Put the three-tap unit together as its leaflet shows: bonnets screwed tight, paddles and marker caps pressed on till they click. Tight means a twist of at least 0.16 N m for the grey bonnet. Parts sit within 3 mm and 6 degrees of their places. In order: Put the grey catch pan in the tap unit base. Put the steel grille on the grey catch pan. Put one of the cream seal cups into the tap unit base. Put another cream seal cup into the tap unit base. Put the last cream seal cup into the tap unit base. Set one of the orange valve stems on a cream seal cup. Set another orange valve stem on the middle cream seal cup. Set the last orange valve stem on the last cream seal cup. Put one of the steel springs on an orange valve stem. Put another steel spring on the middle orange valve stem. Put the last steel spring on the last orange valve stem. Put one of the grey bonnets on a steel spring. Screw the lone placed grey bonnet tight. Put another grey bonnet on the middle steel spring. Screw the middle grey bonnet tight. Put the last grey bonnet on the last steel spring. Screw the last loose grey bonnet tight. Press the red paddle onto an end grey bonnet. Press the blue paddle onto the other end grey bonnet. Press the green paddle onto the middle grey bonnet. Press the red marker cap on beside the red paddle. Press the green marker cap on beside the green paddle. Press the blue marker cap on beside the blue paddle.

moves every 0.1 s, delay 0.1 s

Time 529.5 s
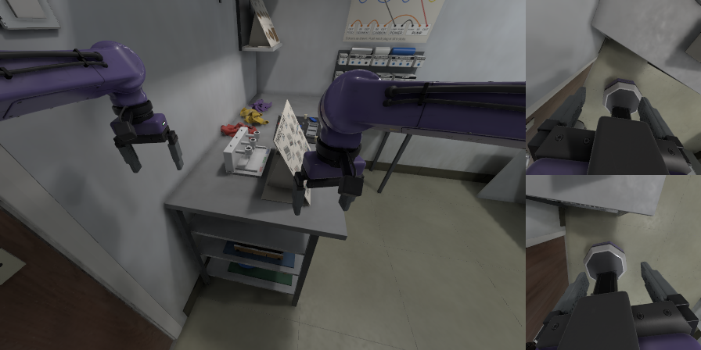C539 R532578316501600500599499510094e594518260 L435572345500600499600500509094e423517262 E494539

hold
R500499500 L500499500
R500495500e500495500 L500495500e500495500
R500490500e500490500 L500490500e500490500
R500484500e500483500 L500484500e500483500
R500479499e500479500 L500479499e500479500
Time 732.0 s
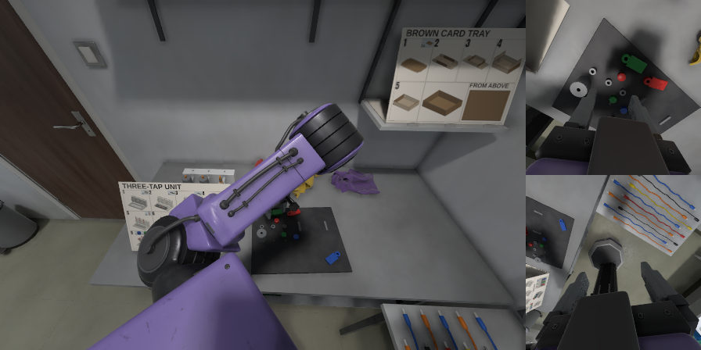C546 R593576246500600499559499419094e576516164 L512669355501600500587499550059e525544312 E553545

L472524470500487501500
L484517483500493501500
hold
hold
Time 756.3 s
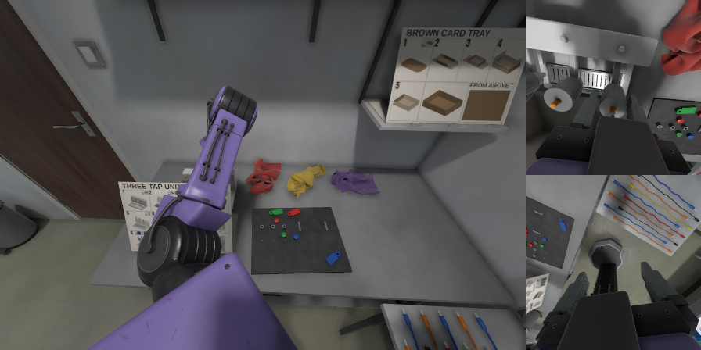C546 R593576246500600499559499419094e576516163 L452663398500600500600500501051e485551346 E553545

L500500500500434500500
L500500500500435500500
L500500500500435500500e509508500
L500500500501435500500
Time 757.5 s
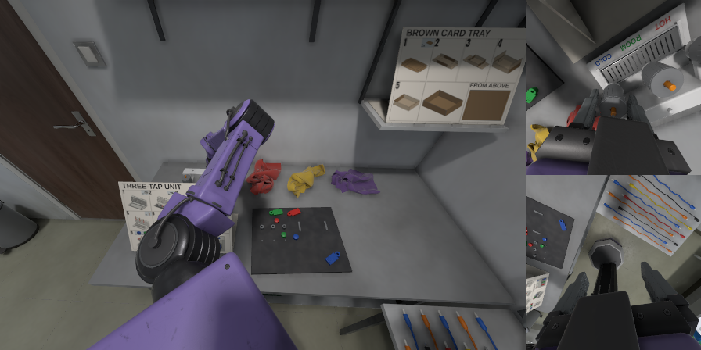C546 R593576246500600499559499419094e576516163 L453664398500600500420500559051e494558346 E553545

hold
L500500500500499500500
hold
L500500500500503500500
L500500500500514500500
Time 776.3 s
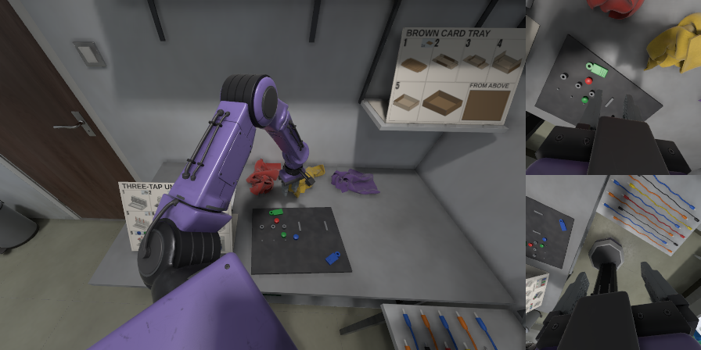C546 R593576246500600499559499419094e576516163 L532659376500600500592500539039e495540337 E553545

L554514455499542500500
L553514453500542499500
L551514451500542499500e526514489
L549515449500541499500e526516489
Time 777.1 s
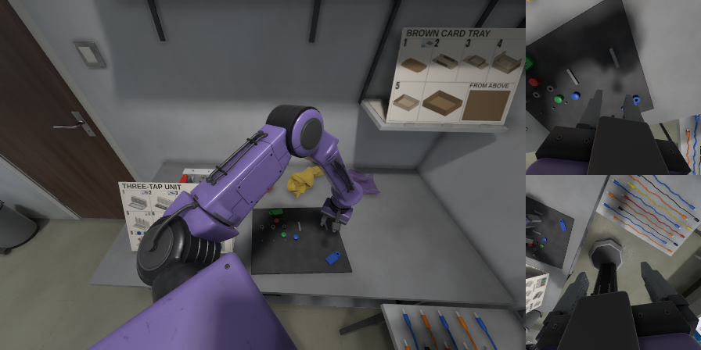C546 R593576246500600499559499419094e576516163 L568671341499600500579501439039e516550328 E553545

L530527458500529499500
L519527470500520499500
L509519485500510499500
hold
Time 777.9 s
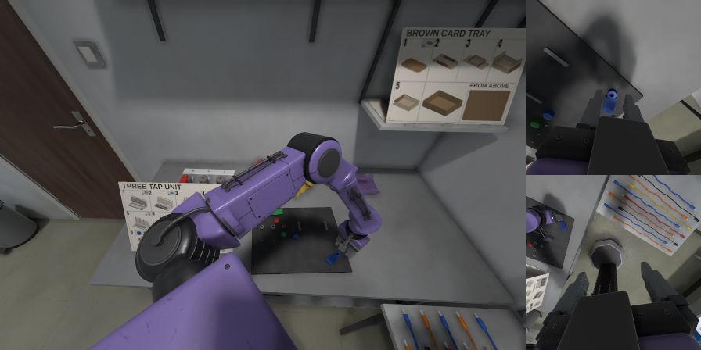C546 R593576246500600499559499419094e576516163 L579682326500600500553500415039e526562321 E553545

L498502499
L496506499500501500500
L495514499
L497521499
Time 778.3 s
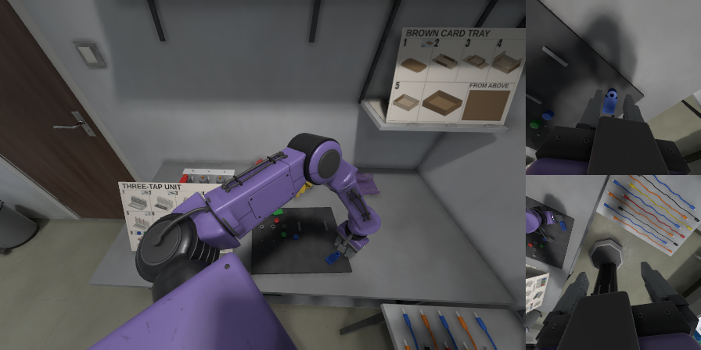C546 R593576246500600499559499419094e576516163 L578683326500600500552500415039e526563321 E553545

L499523499
L500521500e502519501
L500516500
L500510500
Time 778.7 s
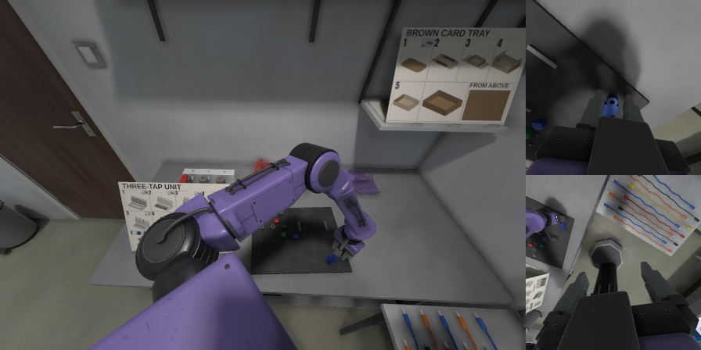C546 R593576246500600500559499419094e576515163 L577691326499600500552500415039e527568321 E553545

hold
hold
hold
L500500500500500500473
hold
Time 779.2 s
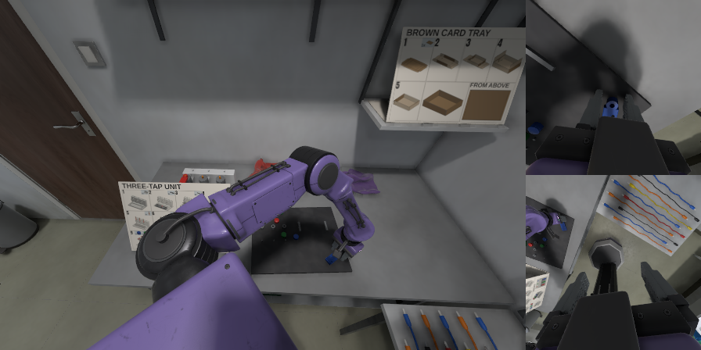C546 R593576246500600500559499419094e576515164 L578692325500600500552500415039e527571321 E553545

hold
hold
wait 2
L496487502500499500500
L490473507500498500500
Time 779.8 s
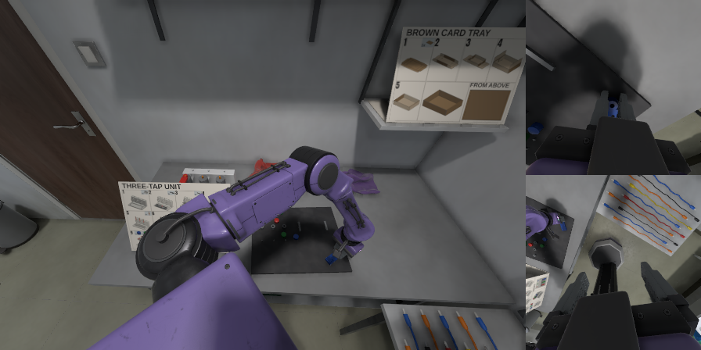C546 R593576246500600499559499419094e576515163 L578692326500600500552500415020e527571321 E553545

L477460519500494500500
L463457530500491500500
L454459541500489500500
L452465548499488501500e457465527
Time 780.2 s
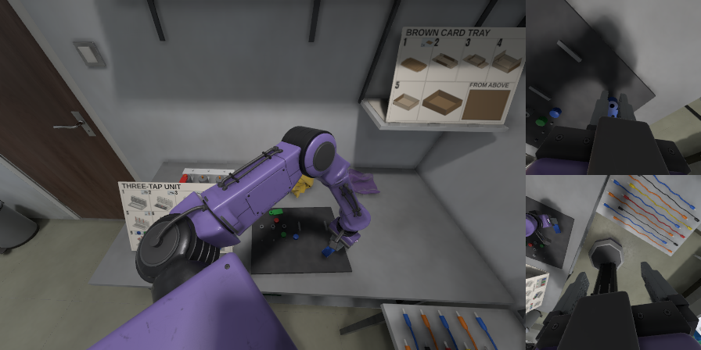C546 R593576246500600500559500419094e576516164 L570680331500600500557500418020e522558325 E553545

L452471554499487501500e454476529
L453476557499486501500e453483528
L452479559500486501500e454487524
L452480560500487501500
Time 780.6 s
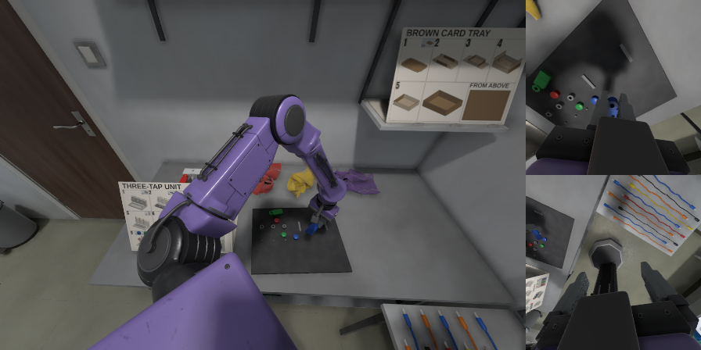C546 R593576246500600500559499419094e576516163 L554669350500600499569499428020e506547335 E553545

L453481561500487500500
L454482562500487500500
L453484561500487501500
L452485558501486501500e462504512
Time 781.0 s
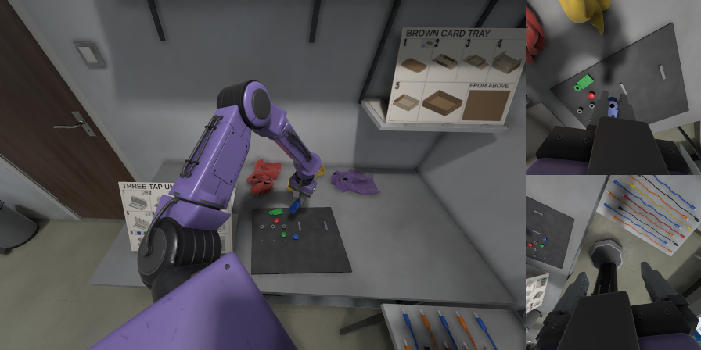C546 R593576246500600500559499419094e577516163 L537662372501600499580499441020e490545342 E553545

L448485555501486501500e462505510
L444486551501486500500
L438487545500486500500
L435488538500486500500
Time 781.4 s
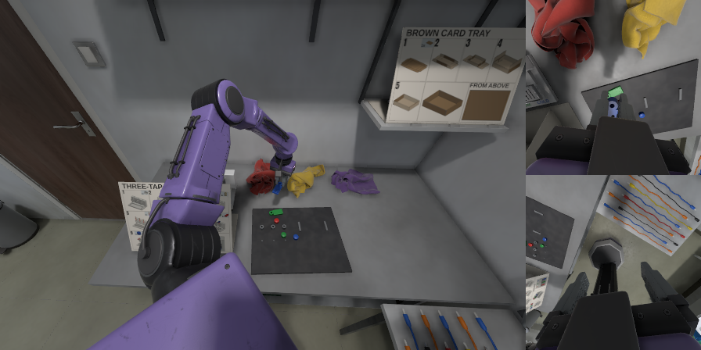C546 R593576246500600500559499419094e576516163 L519657393500600500590500455020e476547346 E553545

L430488530500486501500
L427489522500486501500
L424491512500486501500
L423493502500487501500e456492488
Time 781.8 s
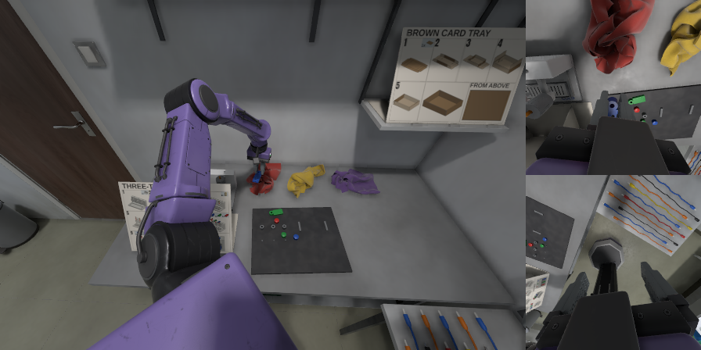C546 R593576246500600499559499419094e576516163 L494652405501600499596499472020e461547347 E553545

L424496493500488501500e462488485
L428499486500490501500e478483485
L441500485500492501500e494482488
L455499487500494501500e503484491
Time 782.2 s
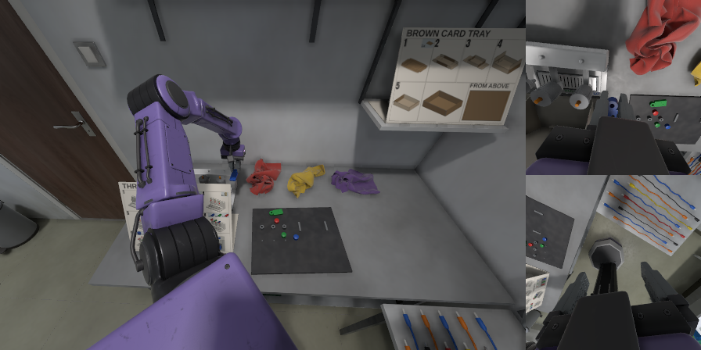C546 R593576246500600499559499419094e577516163 L467651404501600500599499487020e448543342 E553545

L470500490500496501500e504490495
L480502493500497500500e503495498
L489502496
hold
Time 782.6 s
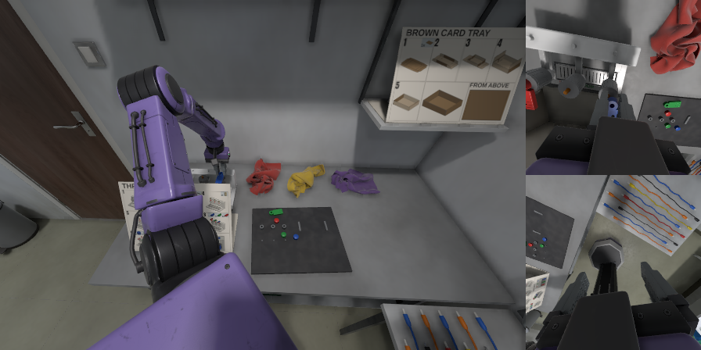C546 R593576246500600499559499419094e576516164 L453651400500600500600500493020e448538340 E553545

hold
L500500500
hold
hold
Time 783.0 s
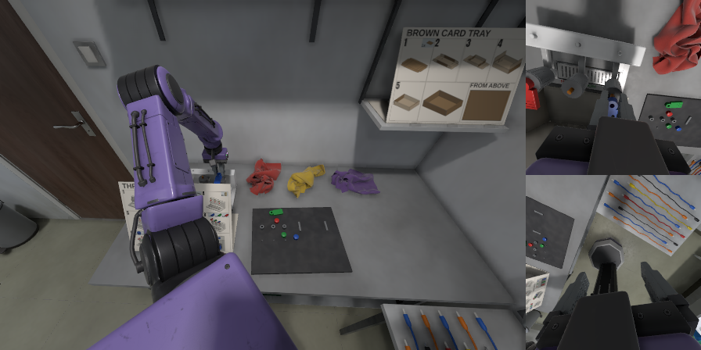C546 R593576246500600499559499419094e576516163 L452651400501600500600499494020e448538340 E553545

L499500501
L499501502e505501502
L499504502e507502504
L500505501e508502504
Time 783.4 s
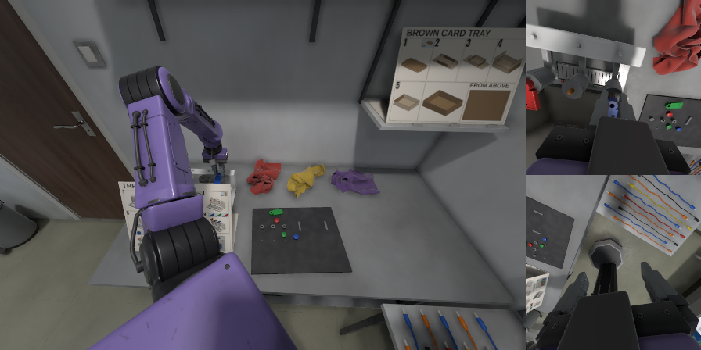C546 R593576246500600499559499419094e577516163 L452652400501600500600499494020e449539340 E553545

L501504500
hold
hold
hold
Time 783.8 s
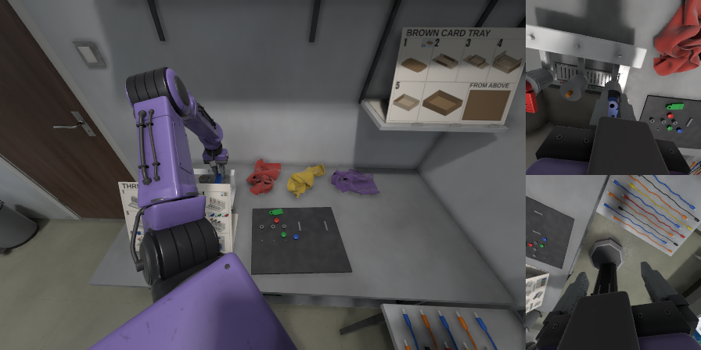C546 R593576246500600499559499419094e576516163 L452653400500600500600499494020e451539341 E553545

L500500500
L500502500
L500506500
L499508500
L499509500
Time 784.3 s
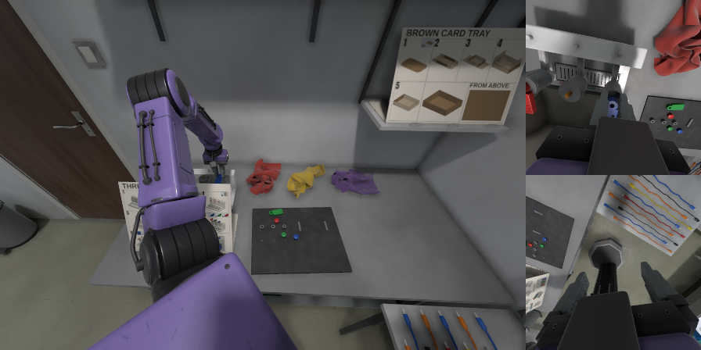C546 R593576246500600499559499419094e576516163 L452654400501600500600499494020e451540341 E553545

L500507500
hold
L500504501500500500500
hold
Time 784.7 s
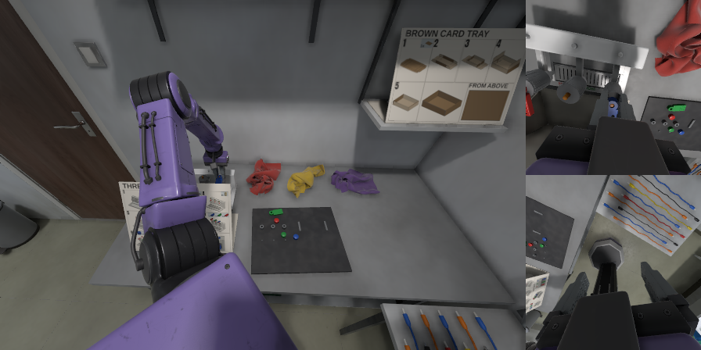C546 R593576246500600500559500419094e576516164 L452656401500600499600500493020e451541343 E553545

hold
L499501501
L500499501
L500498501
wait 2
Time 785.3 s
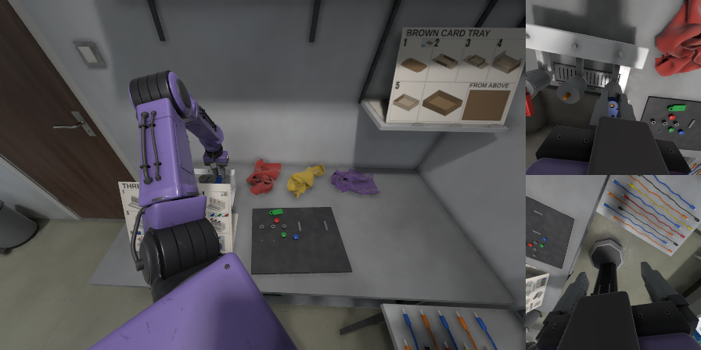C546 R593576246500600499559499419094e576516163 L452656400500600499600500494020e451541342 E553545

L500498501500500500515
hold
hold
hold
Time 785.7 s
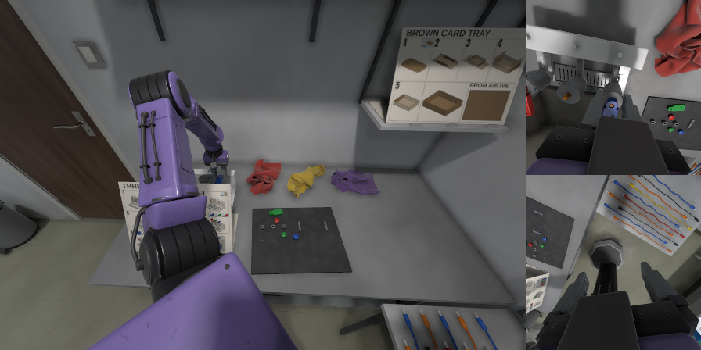C546 R593576246500600499559499419094e576516163 L452655401500600499600500494035e451541342 E553545

L500498500
L501487500500499500500
L506477502500496500500
L523477506500484500500
L543486510500471500504
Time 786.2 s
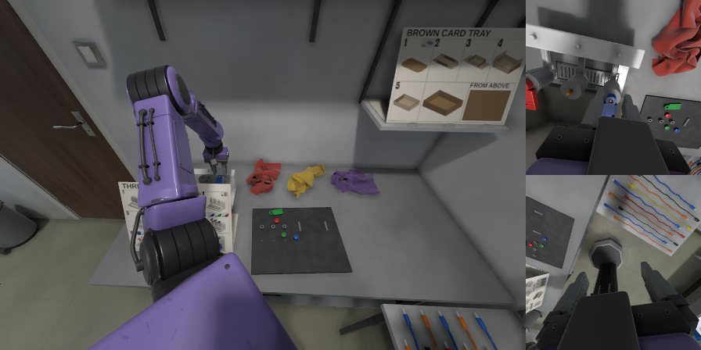C546 R593576246500600499559499419094e577516163 L455649401501600500600499500035e454537340 E553545

L559500509500460500500
L566510504500455500500
L566518496500451500500
L562521488500449500500
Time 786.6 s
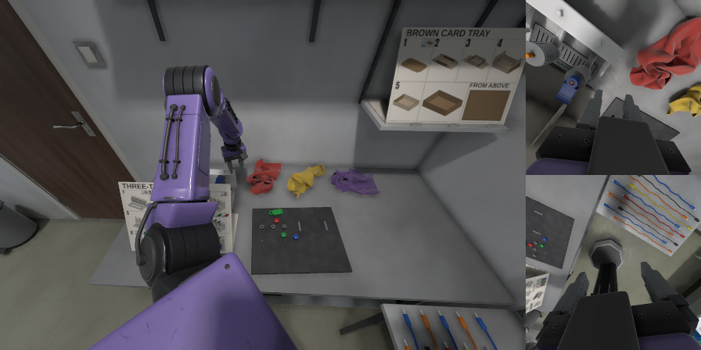C546 R593576246500600499559499419094e576516163 L474650403500600500589500545039e467538342 E553545

L557524477500449499500
L553526469500450499500
L547530462500451499500
L542533458500453500500
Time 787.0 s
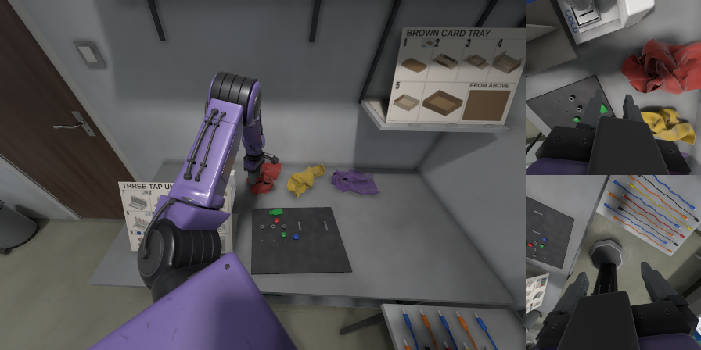C546 R593576246500600499559499419094e576516163 L495659395500600500545500589039e488541341 E553545

L535539453500457500500
L529543452500461500500
L519543460500471500500
L511538473500482500500
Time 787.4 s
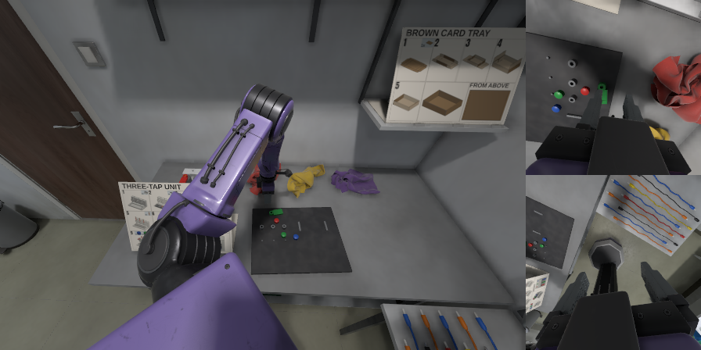C546 R593576246500600499559499419094e576515164 L508674378500600500493500600039e503546336 E553545

L505525486500492500500
hold
hold
hold
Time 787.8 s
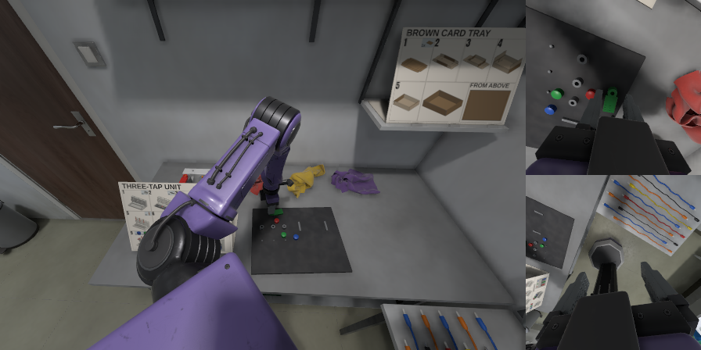C546 R593576246500600499559499419094e576516163 L510682373500600500482500598039e507552336 E553545

hold
hold
L499511500
L498522499500499499500
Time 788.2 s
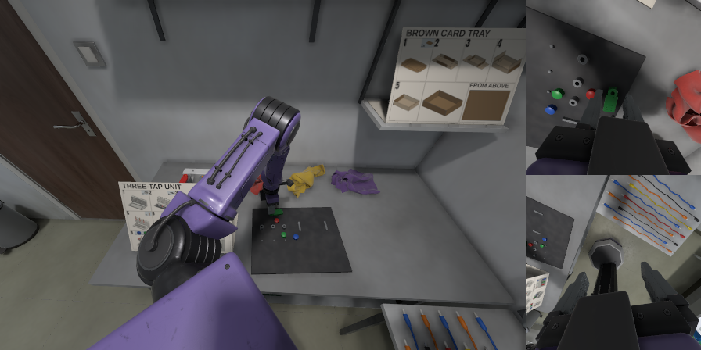C546 R593576246500600500559499419094e576516164 L510682373500600500482500598039e507552337 E553545

L498527499
L499523499
L501515500
L501509499
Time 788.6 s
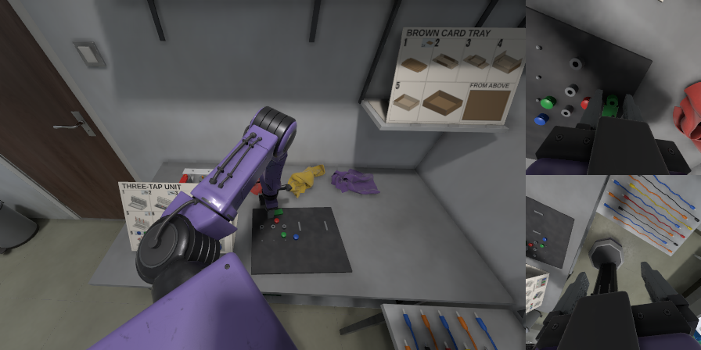C546 R593576246500600499559499419094e576516163 L509691372501600500481500598039e506559339 E553545

L501504500
hold
hold
hold
L500500500500500500473
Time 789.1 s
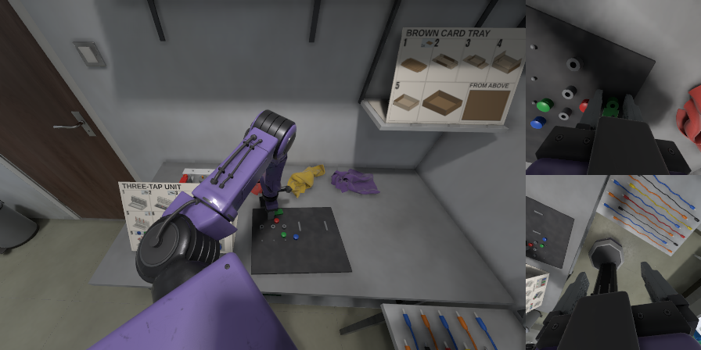C546 R593576246500600499559499419094e576516163 L510692373501600500481500598039e506561340 E553545

hold
hold
hold
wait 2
L498485502500502500500
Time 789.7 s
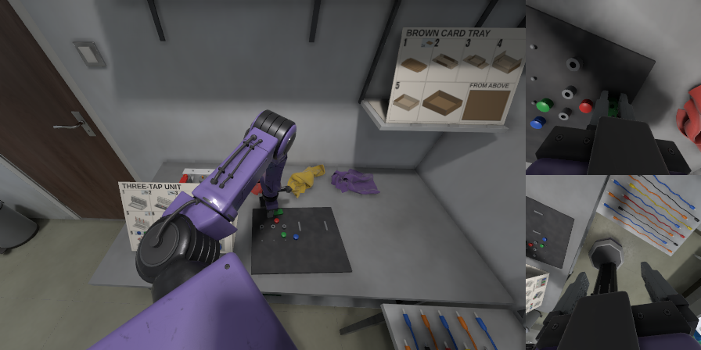C546 R593576246500600499559499419094e576516163 L510692373501600500481500598020e506561340 E553545

L495469506500505500500
L486454519500512500500
L475448530500520501500
L465448539500527501500
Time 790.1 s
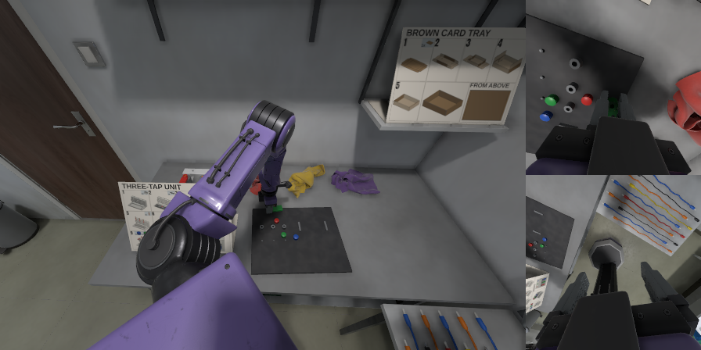C546 R593576246500600499559499419094e576516163 L508684375501600500488500599020e504553339 E553545

L460452541500531500500
L455458540500535500500
L451461538500537500500
L446464534500539501500e449487507
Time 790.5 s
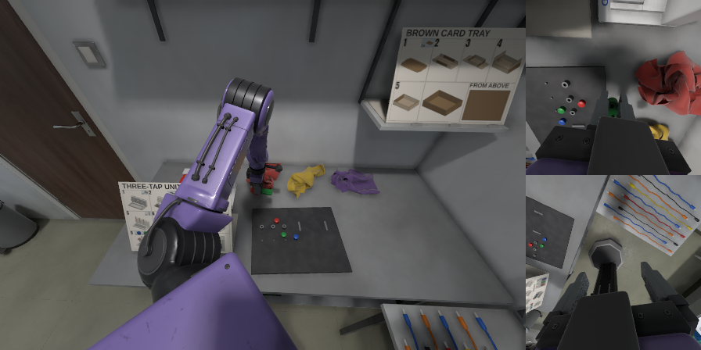C546 R593576246500600499559499419094e576516163 L494666389501600500525499597020e492543340 E553545

L443466531500541501500
L439471525500542501500
L435474519500542501500
L432478511500542501500
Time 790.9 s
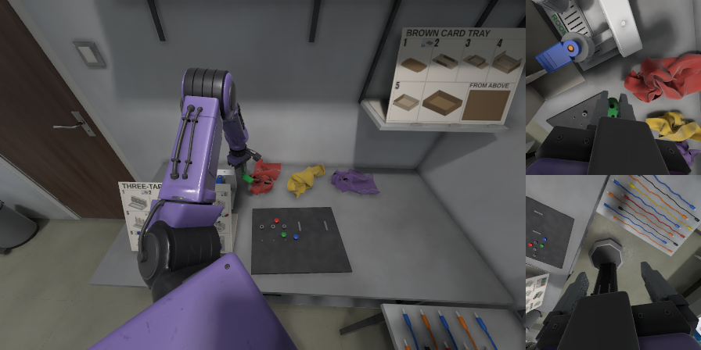C546 R593576246500600500559499419094e576516163 L474653401501600500569499572020e472539343 E553545

L431481504500542500500
L430489497500541500500e455499491
L433496493500539500500e469502494
L446505491500531501500e483504498
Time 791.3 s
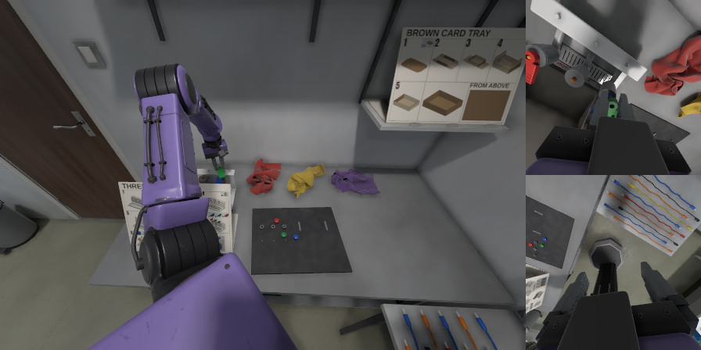C546 R593576246500600499559499419094e577516163 L449646404501600500596499528020e453537340 E553545

L463511492500522501500e492506501
L480514495500512501500e497508504
L489514498500506501500e500508505
L495509499e501505503
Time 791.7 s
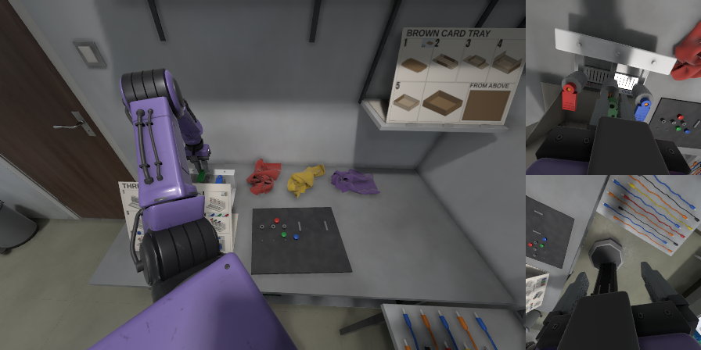C546 R593576246500600499559499419094e577516163 L433649402501600499600499497020e448539340 E553545

Le501502502
hold
hold
hold
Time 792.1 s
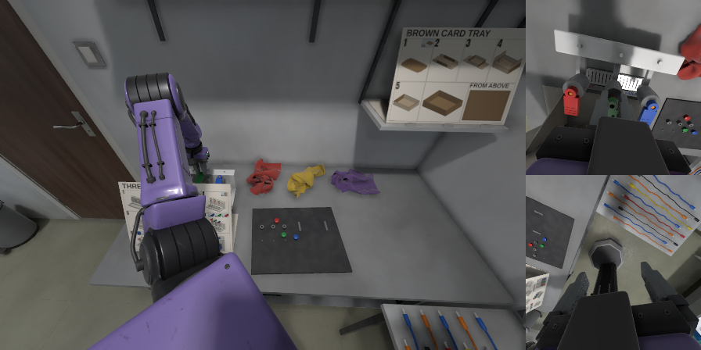C546 R593576246500600499559499419094e577516163 L432652401500600499600500495020e449541341 E553545

L501501500
L501503500
L500505500
L500507499
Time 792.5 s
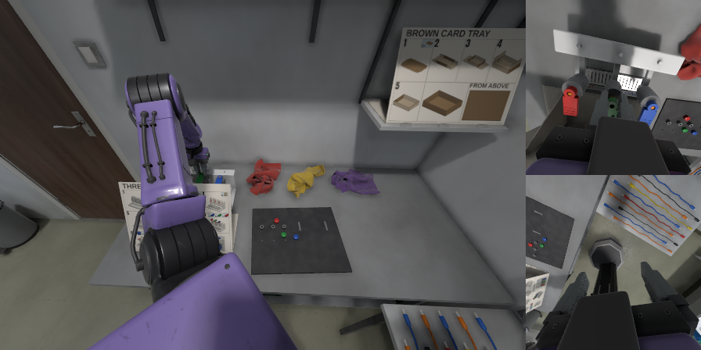C546 R593576246500600499559499419094e576516163 L432652401500600499600500495020e449541341 E553545

hold
hold
L500500500
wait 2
L500503500
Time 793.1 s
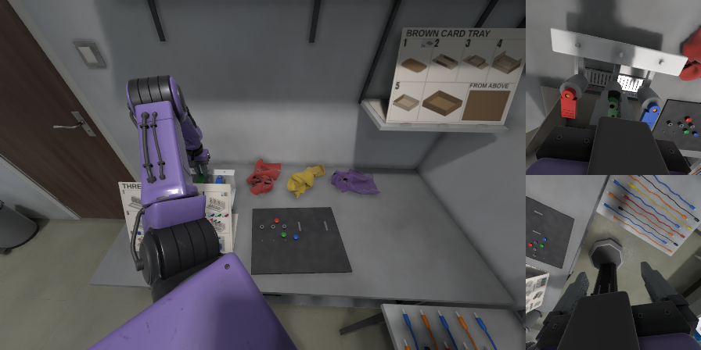C546 R593576246500600499559499419094e576516163 L432654401500600499600500495020e448542342 E553545

L500507500
L500509500
L500508500
hold
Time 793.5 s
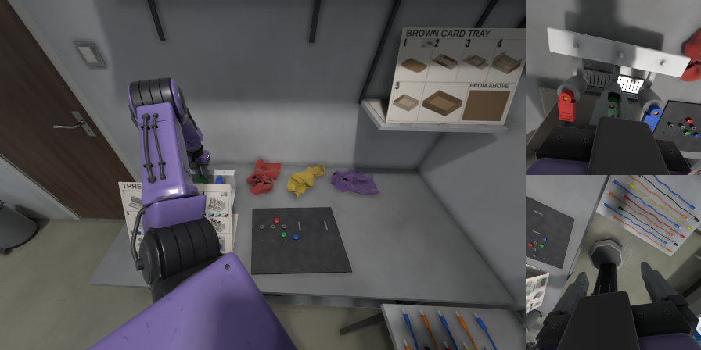C546 R593576246500600500559499419094e576516163 L432656401500600499600500495020e448544343 E553545

hold
L499504500
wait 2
L499501500
L499498500
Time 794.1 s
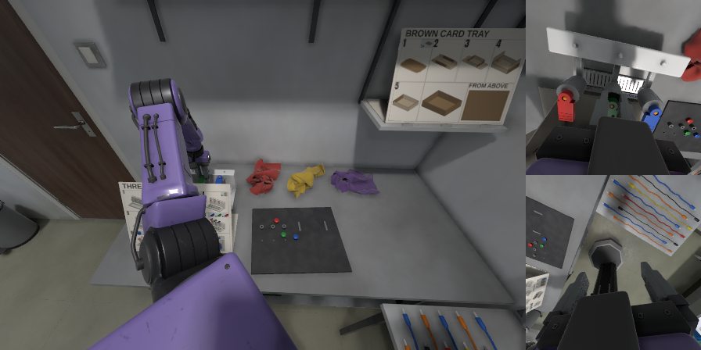C546 R593576246500600500559500419094e576516164 L432656402500600499600500495020e448544343 E553545

L499497500
hold
hold
L499497500500500500515
hold
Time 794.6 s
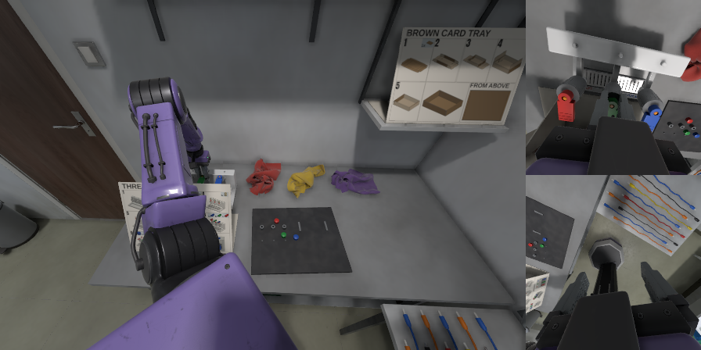C546 R593576246500600499559499419094e576516163 L432656401500600499600500495020e448543342 E553545

hold
hold
L500498500
L502488500500498500500
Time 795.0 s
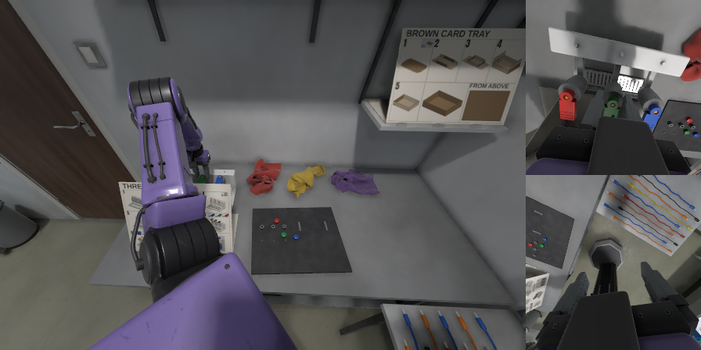C546 R593576246500600500559499419094e577516164 L432655401500600499600500495035e448543343 E553545

L506478501501495500500
L525478507502485500500
L545486512503473500505
L562496513503463501500
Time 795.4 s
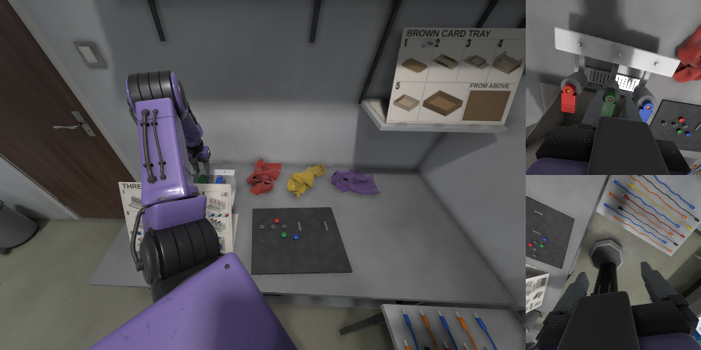C546 R593576246500600499559499419094e577516163 L435650402500600501600500502035e451539341 E553545

L570504510503458501500
L572509504504455502500
L570512497504453502500
L567513489504452503500
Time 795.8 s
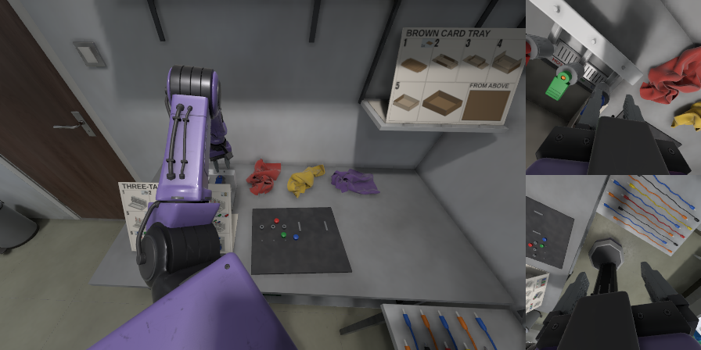C546 R593576245500600499559499419094e576516163 L462650405496600505583501556040e478539342 E553545

L564515483503451503500
L562518475502451503500
L560522469502452504500
L555524461501452504500
